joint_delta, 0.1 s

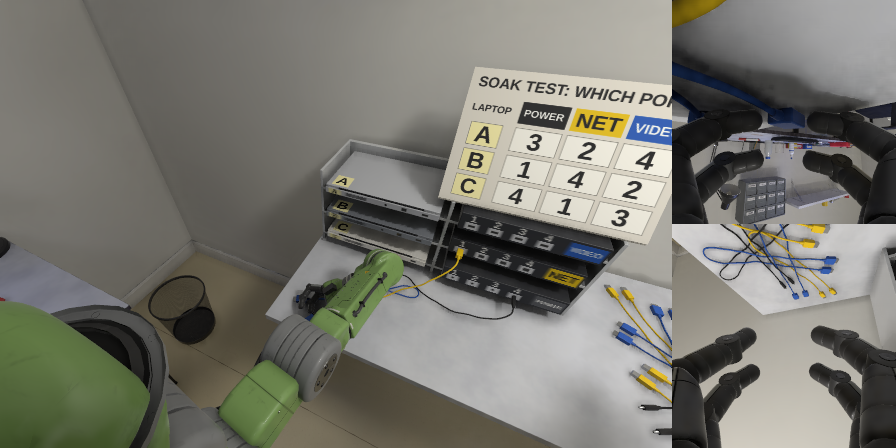R joints 47 6 56 91 72 -136 -51, 497 -520 1110, 70 -26 -66, 34 94 0, 45, tips 18 -30 146, 18 31 146, -18 31 146, -18 -31 147. L joints -9 7 66 8 32 -160 110, 445 281 816, -47 63 -62, -80 -60 0, 32, tips 18 24 130, 18 -24 130, -18 -24 131, -18 24 130. Torso joints 650. Base. Head 25 41. Camera 107 33 1504, 68 32 -66, 42 -91 0

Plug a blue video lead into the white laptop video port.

R497502499499498500500499t500500500i500500500m500500500r500500500 L500502492504498505497501t500500500i500500501m500500500r500500500 B500500500
